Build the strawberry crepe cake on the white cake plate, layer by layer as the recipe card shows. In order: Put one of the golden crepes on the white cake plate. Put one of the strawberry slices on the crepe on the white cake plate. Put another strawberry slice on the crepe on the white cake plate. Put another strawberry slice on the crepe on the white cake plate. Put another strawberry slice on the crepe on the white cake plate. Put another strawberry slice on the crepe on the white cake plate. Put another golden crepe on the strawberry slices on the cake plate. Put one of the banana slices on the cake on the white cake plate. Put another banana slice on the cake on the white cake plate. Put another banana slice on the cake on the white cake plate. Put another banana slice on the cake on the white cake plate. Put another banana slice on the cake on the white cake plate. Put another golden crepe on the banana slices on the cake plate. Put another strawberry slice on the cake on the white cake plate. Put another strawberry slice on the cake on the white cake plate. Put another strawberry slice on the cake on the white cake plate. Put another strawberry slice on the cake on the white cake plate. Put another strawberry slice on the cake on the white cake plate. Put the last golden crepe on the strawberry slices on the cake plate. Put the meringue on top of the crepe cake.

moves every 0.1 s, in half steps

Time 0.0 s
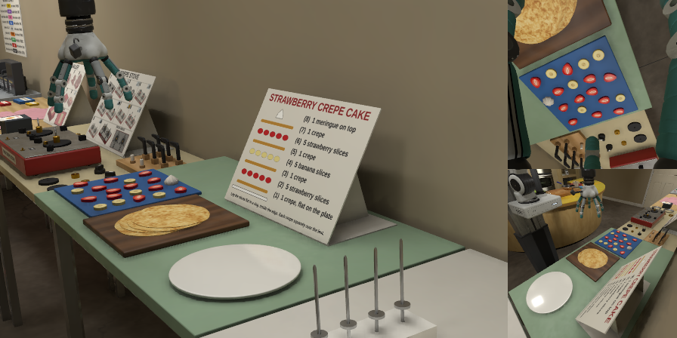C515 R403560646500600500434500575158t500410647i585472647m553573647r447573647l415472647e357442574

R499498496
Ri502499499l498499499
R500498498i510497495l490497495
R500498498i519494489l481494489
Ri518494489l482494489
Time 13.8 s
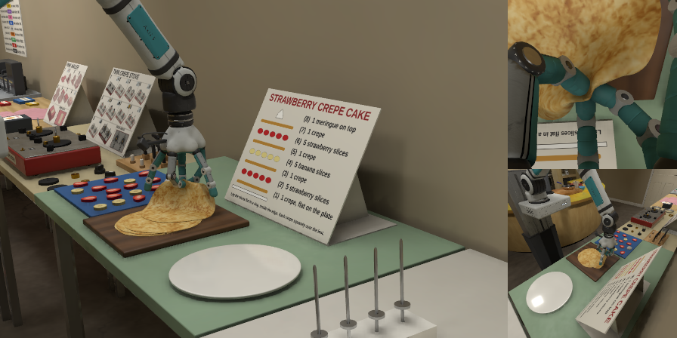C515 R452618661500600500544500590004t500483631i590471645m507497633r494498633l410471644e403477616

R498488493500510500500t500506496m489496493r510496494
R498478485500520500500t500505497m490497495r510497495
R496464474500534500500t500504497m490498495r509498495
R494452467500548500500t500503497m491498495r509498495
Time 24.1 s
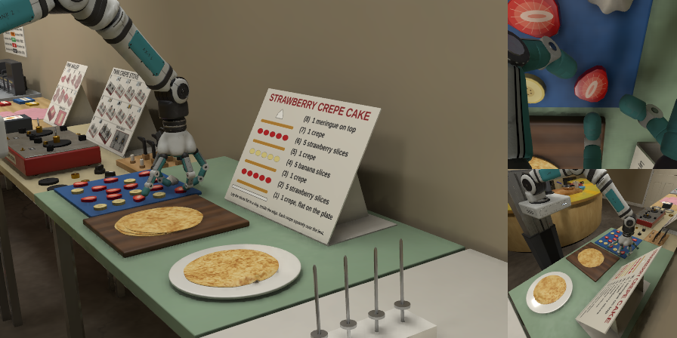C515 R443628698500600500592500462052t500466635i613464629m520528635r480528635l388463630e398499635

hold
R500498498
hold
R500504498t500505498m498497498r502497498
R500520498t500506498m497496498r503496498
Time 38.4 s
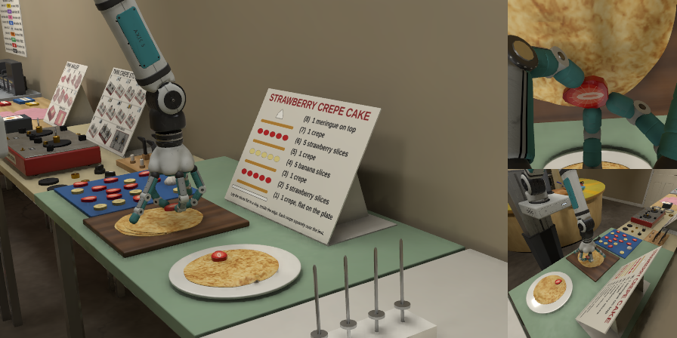C515 R449622627500600501588501453028t500475632i605466636m512517632r488516632l394466636e407470603

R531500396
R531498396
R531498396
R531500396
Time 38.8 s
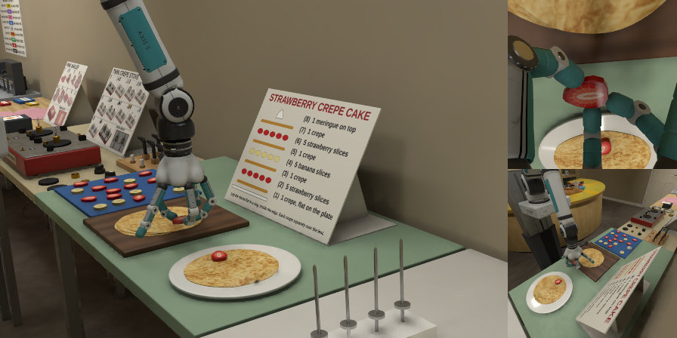C515 R456622604500600501588501453028t500475632i605466636m512517632r488516632l394466636e412469590

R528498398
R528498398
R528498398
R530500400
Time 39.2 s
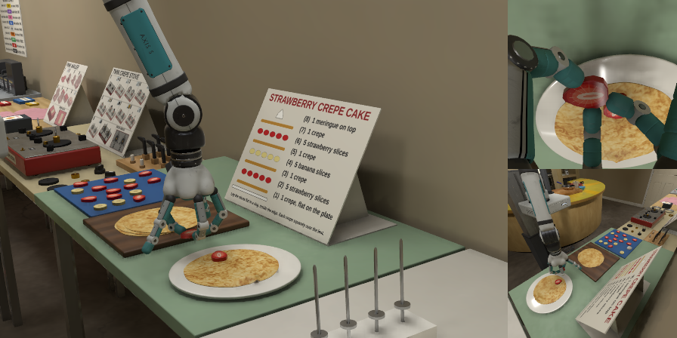C515 R463622582500600501588501453028t500475632i605466636m512517632r488516632l394466636e415469577

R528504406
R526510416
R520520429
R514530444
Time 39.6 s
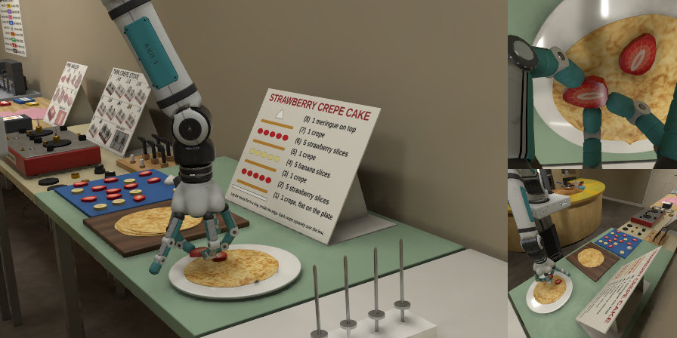C515 R468626565499600501588501453028t500475632i605466636m512517632r488516632l394466636e419473566

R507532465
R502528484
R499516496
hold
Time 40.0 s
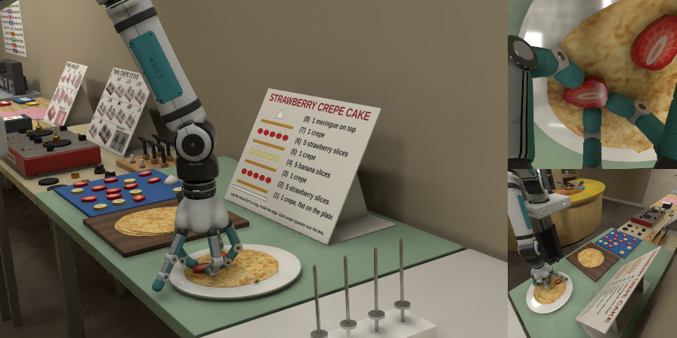C515 R469631562500600500588501453028t500475632i605466636m512517632r488516632l394466636e422478563

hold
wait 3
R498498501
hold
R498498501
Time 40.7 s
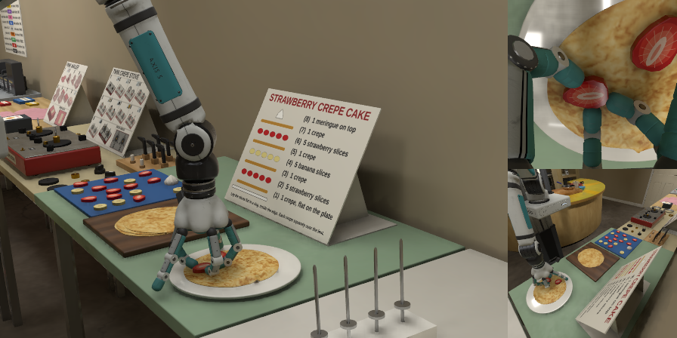C515 R469631562500600500588500453028t500475632i605466636m512517632r488516632l394466636e422478563

hold
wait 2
R498500500t500501500m500499500l498499499
Rt500499500m500499500r500499500l499500500
R498498500m500501500r500501500
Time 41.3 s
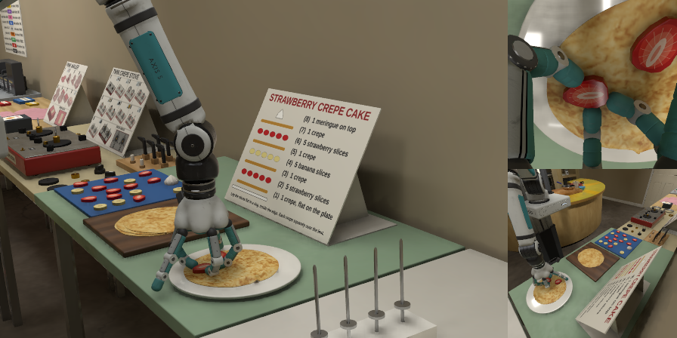C515 R469631562500600500588500453029t500474633i605466636m513517633r488516632l393465635e422478563

R498492501m500501500r499501500
R495480505t500499500m501502500r499502500l501500501
R488472514500504500500t500498500
R472472538500510500500t500495500m503504500r497504500l499500499
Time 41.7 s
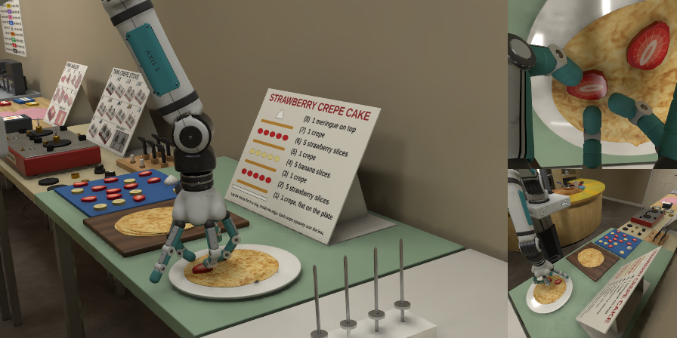C515 R467627564500600500587500451033t500472633i605466636m514519633r487518632l394466636e420475564

R453476564500514500500t500493503i504499497m506508501r494508501l496499497
R444484581500516500500i506498495m506508502r494509502l494498495
R441492586500516500500t500497501i506498495
R440496588500516500500i504498496l496498496
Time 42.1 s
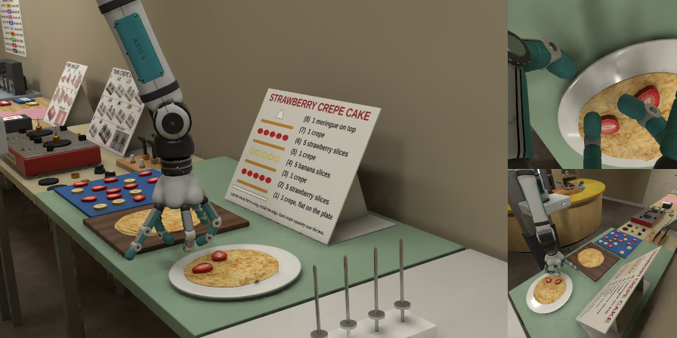C515 R456624582500600500581500441050t500466635i611465631m519527634r481527634l389464631e416469575

R440498588502516500500
R438498588502516500500i502499498r499501501
R438498588502514500500l498499498
R438498588502514500500
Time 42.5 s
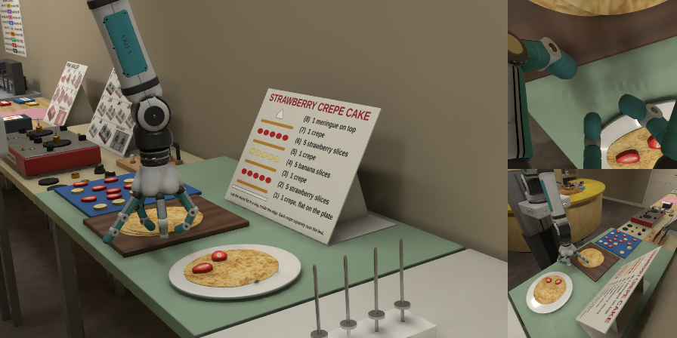C515 R443624601500600500573500432051t500466634i613463629m520527635r480528635l389464631e410466587

R440500588500516500500
R442498588500516500500l499500499
R440498588502516500500
R441498586502516500500
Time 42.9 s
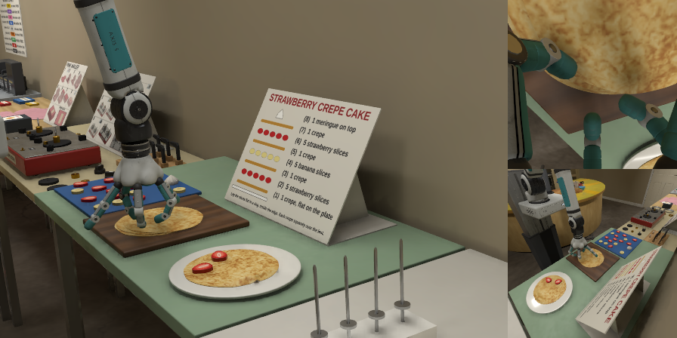C515 R430624621500600499564499423052t500466634i613463629m520527635r480528635l389464631e403465601

R441498584502514500500l498500498
R441498584502514500500
R441498586502516500500l497499497
R441498586502516500500
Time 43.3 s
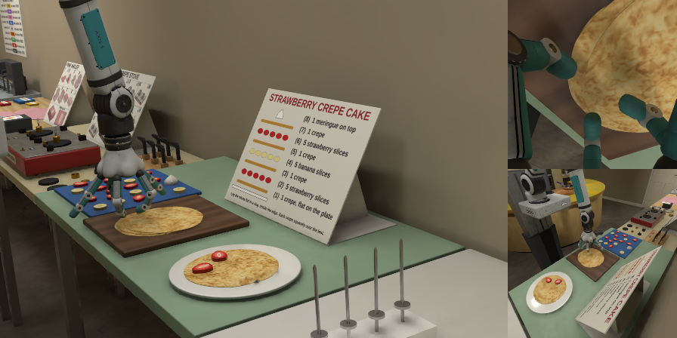C515 R417624640501600500555499416052t500466634i613463629m520527635r480528635l389464631e394466613

R441498586502516500500
R443498587502516500500l498499498
R441498584501514502500
R441500584501514502500
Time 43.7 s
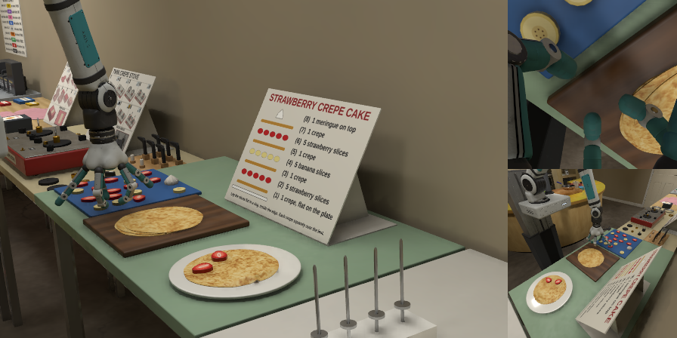C515 R406624657500600500546500411052t500466634i613463629m520527635r480528635l387463629e384468623

R443500587502516500500
R441500586502516500500
R441498584502514500500
R447502579502514500500
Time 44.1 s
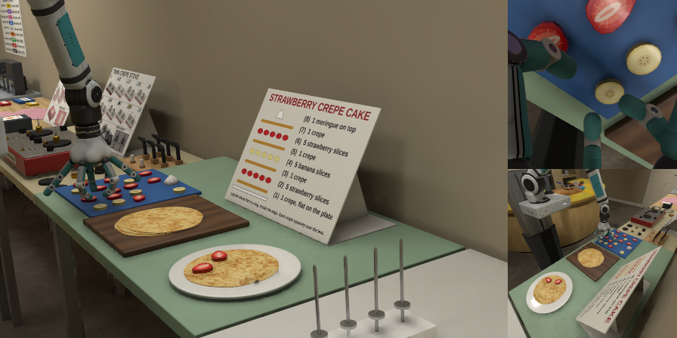C515 R392625679501600500534500406052t500466634i613463629m520527635r480528635l387463629e375472632

R453506571502512500500
R469514550500508500500
R483516527
R494510509501502502500
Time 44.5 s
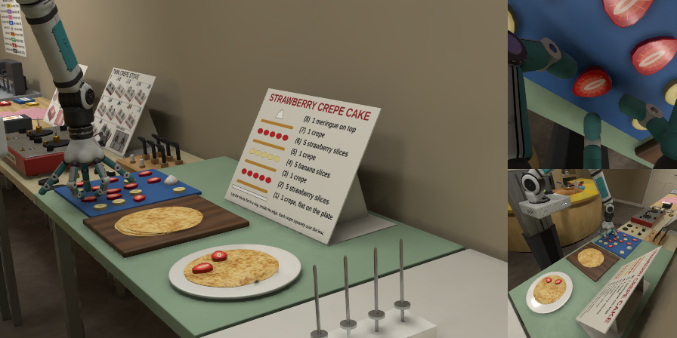C515 R386628688501600499529499404052t500466634i613463629m520527635r480528635l387463629e370478638

hold
hold
R499498496
hold
hold
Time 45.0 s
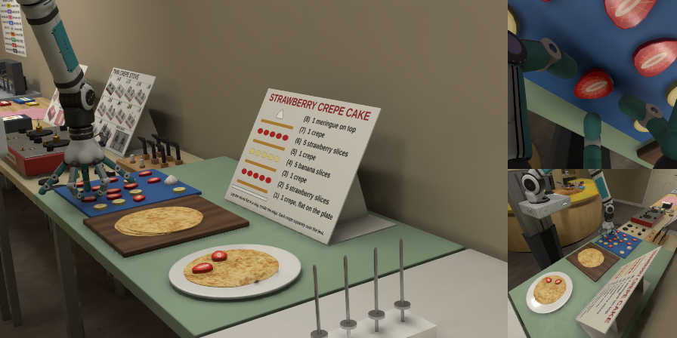C515 R386628689500600500529500404052t500466634i613463629m520527635r480528635l387463629e370478638

R501498496
R501498494
hold
hold
hold
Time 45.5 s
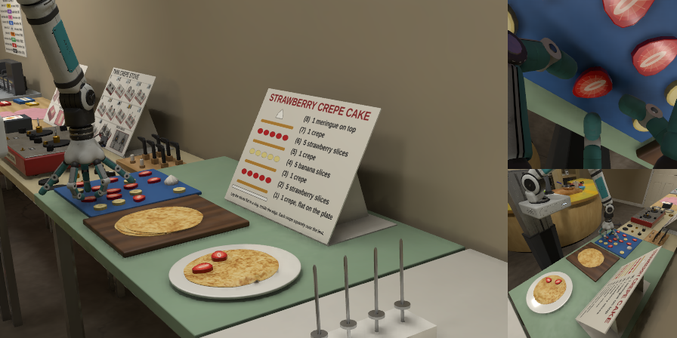C515 R386628688500600500529500404052t500466634i613463629m520527635r480528635l387463629e370478638

R501514496t500504498m498497498r502497498
R501528496t500505498m497496498r503496498
R501524496r503496498
Rm498497499r502497499
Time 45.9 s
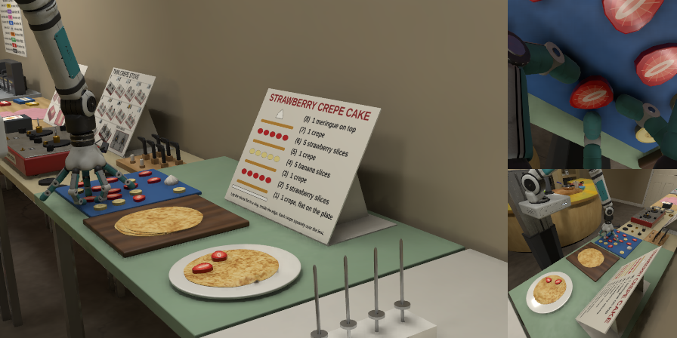C515 R386632688500600500529500404043t500471632i613463629m517524633r483524633l387463629e371481639

Rt500501500m497496500r503496500
Rm497496500r503496500
Rt500501500m497496500r503496500
Rt500503500m497496500r503496500
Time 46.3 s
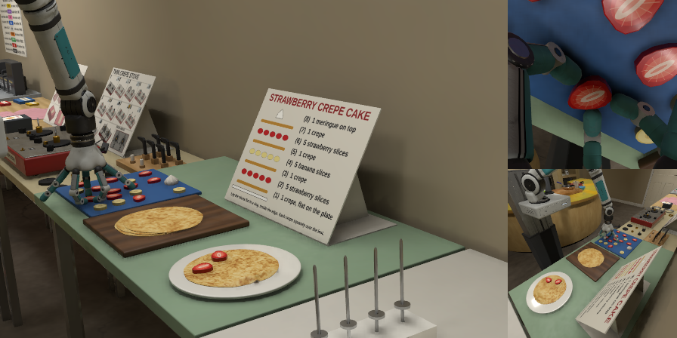C515 R386632688500600500529500404035t500472632i613463629m514520632r486520632l387463629e371481639

Rt500505500m497496500r503496500
Rm497496500r503496500
Rt500499500m500500501r503496500
Rt500500499m500499500r500500499l501500500
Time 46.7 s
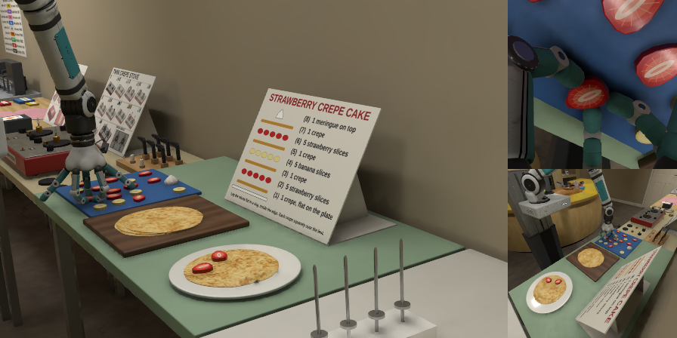C515 R386632688500600500529500404028t500475633i613463629m512517633r488516633l387463629e371481639

R499494498t500502499i496501504m499499499r500500499l502501502
R499488498i494502505l504501503
R500480498t500503499i494502505r500499500l503501502
R501476496i496501504m499498499l502501502
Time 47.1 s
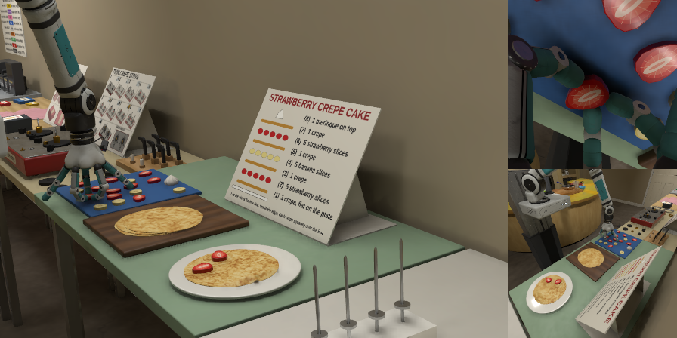C515 R386631688500600500529500404028t500475632i609465633m512517633r488517632l392465634e371479638

R504466491i495502504
R508458485i495502504r501498499
R510464486i497501502m500498499l499500499
R507478487i498501501
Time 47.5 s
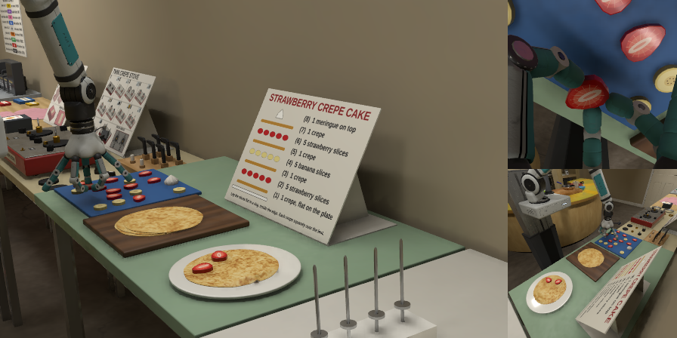C515 R388623686500600500529500404028t500475632i603467637m512517633r488516632l393465635e371474634

R504490493
Rr501499499l502500501
R501498496
Rl503501502
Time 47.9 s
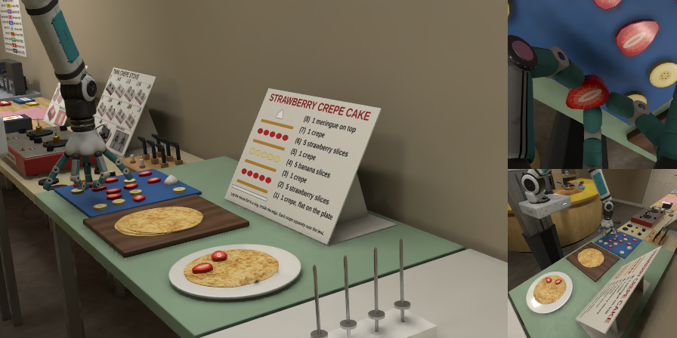C515 R388622685500600500529500404028t500475632i602467638m512517633r488516632l395466636e371473634

R501498494l503501502
R510498486r500499500
R523496473i501499500l501500500
R543496451500502498500i501499499l499500500
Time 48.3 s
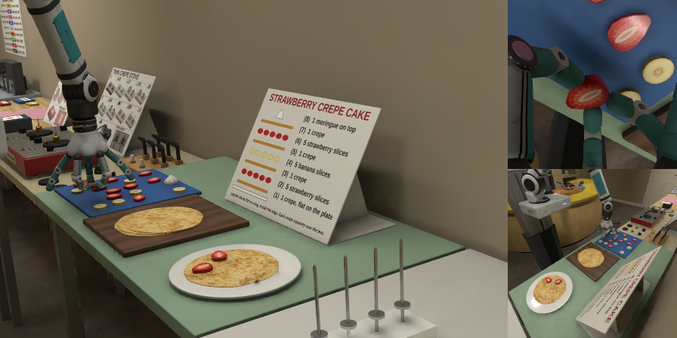C515 R391622682500600500529500404028t500475632i603467637m512517633r488517633l398467638e372472633

R560498433500504498500t500501500i501499499l498500499
R570500421500504500500i501500499
R572500419500504500500l499500499
R572498419500506500500
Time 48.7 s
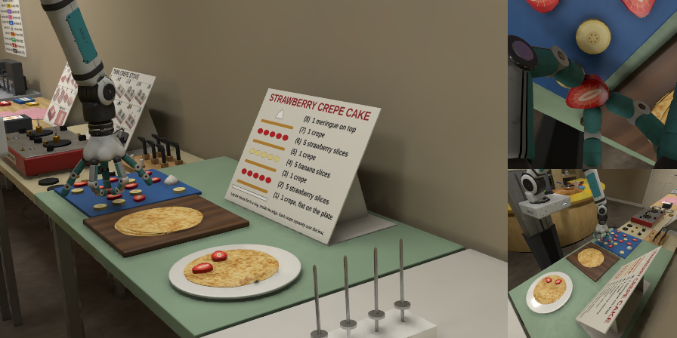C515 R405622667500600501526501403028t500475633i603466637m512517632r488516633l396467637e382469626

R570496419t500502499i501500499
R572498419498504500500
R573500417498504500500
R575500416500504498500
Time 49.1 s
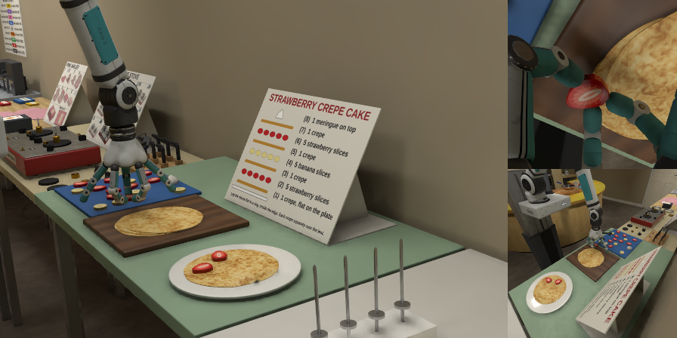C515 R421622650499600500523500403028t500475633i604466636m512517632r488516633l395466636e392467617

R575498416500504498500
R573498417498506500500
R573498417
R573498417500504500500
